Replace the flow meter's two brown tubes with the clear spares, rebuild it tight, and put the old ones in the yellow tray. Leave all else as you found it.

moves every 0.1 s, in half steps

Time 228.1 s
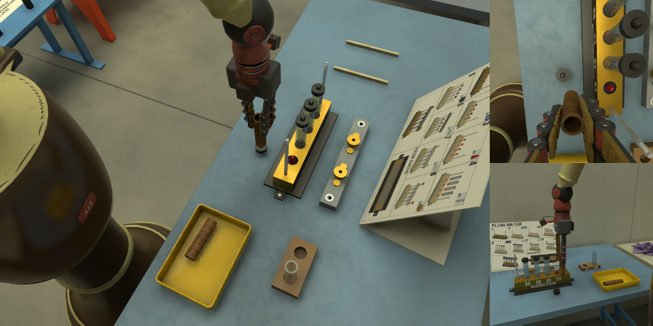C559 R496670376503600503589499455023e437514360

R446506450526500490500
R462506430529500487500
R470508419531500485500
R472508418529500485500
R470508417529500485500
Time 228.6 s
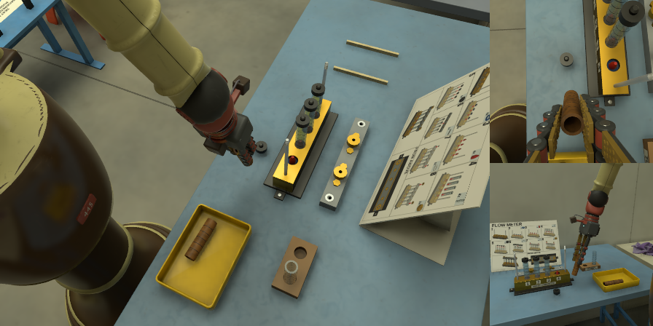C559 R487672358514595529589500455023e425515342

R466508415531500483500
R467510411533500484500e474542418
R467510409533500484500e499536413
R470512407531500483500e515534403
R468512407531500483500
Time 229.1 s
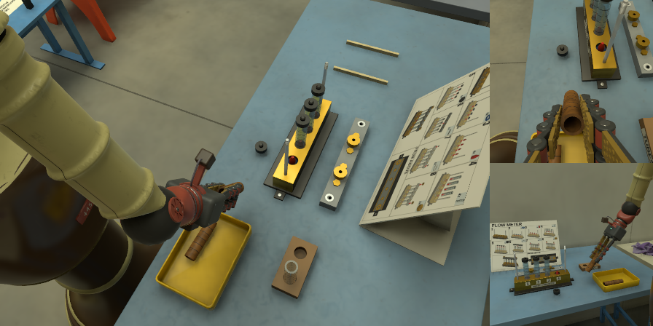C559 R479675338526581552589500455023e418525320

R465510409531500483500
R463510410531500483500
R466514417531500485500
R470524426529500487500
R479536446522500490500
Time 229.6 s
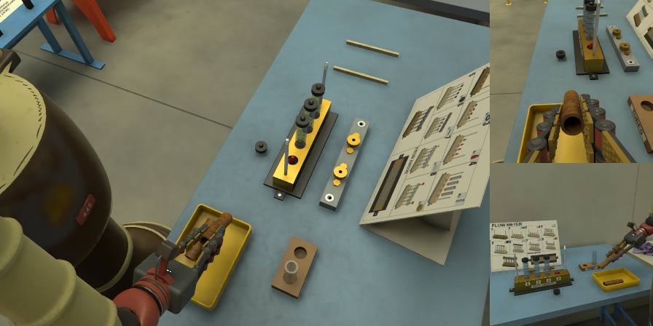C559 R471679315537558573589500455023e417542294

R489542472
R495534493
R497516504
hold
hold
